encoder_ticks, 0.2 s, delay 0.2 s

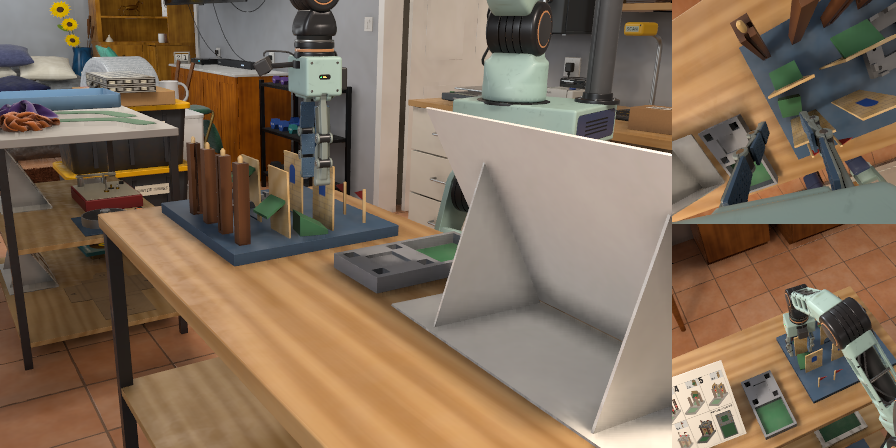R joints -5 39 -20 96 17 49 5, 546 -88 955, 0 1 -100, -45 -89 -1, 56. Torso joints 405. Base. Camera 1335 655 1183, -72 -63 -29, -66 75 1
1995,2487,1822,3138,2240,2603,2100,56,405,0,0,2048

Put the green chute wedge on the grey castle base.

2014,2539,1829,3140,2260,2554,2105,68,405,0,0,2048
